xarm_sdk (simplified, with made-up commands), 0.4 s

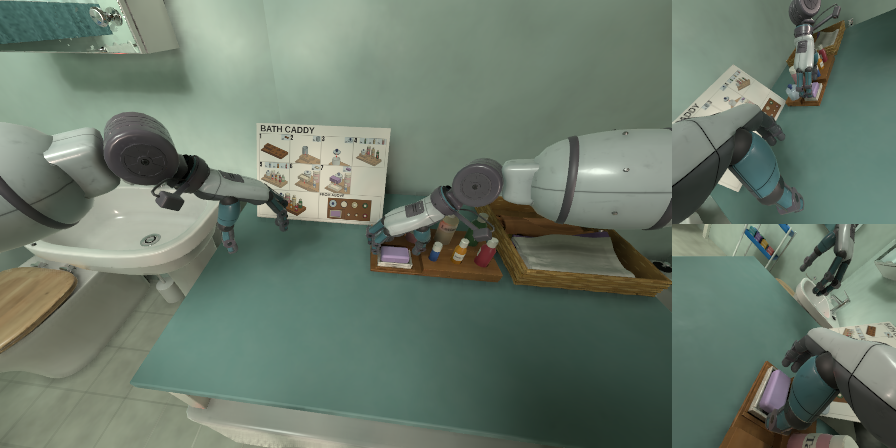R 651 -208 64, 19 -3 -98, 20 98 1, 84, tips 21 5 154, 30 110 155, 6 110 155. L 640 126 160, 0 0 -100, -54 84 0, 96, tips 21 0 154, 30 -116 155, 6 -117 155. Base. Head -6 41. Camera 240 -8 527, 75 -7 -66, -10 -100 0
right.set_servo_cartesian([651.1, -208.1, 64.4, 179.7, 11.0, 168.6])
right.set_gripper_position(601)
right.move_thumb(21.2, 5.4, 153.5)
right.move_index(30.0, 109.9, 155.0)
right.move_middle(5.9, 110.2, 155.0)
left.set_servo_cartesian([639.8, 125.7, 159.5, -179.8, 0.0, -147.3])
left.set_gripper_position(688)
left.move_thumb(21.4, 0.1, 153.6)
left.move_index(29.8, -116.1, 154.8)
left.move_middle(6.2, -117.1, 154.6)
base.move(0.0, 0.0, 0.0)
head.move(-5.7, 41.4)

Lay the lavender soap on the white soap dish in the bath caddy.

right.set_servo_cartesian([644.5, -208.7, 102.0, 179.6, 10.6, 167.5])
right.set_gripper_position(608)
right.move_thumb(21.2, 4.9, 153.5)
right.move_index(29.9, 109.8, 154.9)
right.move_middle(5.9, 109.7, 155.1)
left.set_servo_cartesian([639.6, 125.9, 159.8, -179.8, 0.0, -147.3])
left.move_thumb(21.4, 0.8, 153.6)
left.move_index(29.8, -116.3, 154.8)
left.move_middle(6.2, -117.0, 154.6)
